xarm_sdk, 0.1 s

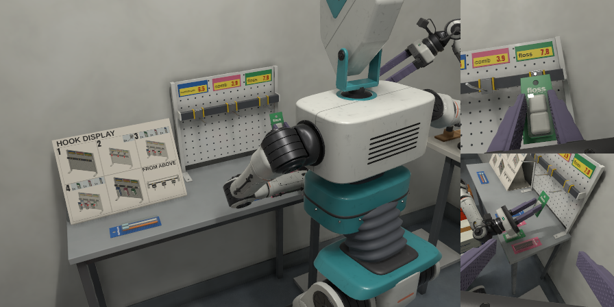R 288 -336 397, 53 58 -63, 76 -65 3, 128. L 511 -67 204, 92 -10 37, -11 -99 0, 34. Base. Camera -649 733 804, 80 -40 -45, -47 -88 -6
right.set_servo_cartesian([288.4, -335.6, 396.7, 176.8, -51.2, 51.6])
right.set_gripper_position(850)
left.set_servo_cartesian([510.9, -67.5, 204.5, 0.1, -68.6, 173.5])
left.set_gripper_position(226)
base.move(0.0, 0.0, 0.0)

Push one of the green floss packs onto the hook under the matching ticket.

left.set_servo_cartesian([518.0, -68.2, 217.5, 0.1, -68.5, 173.5])
left.set_gripper_position(189)
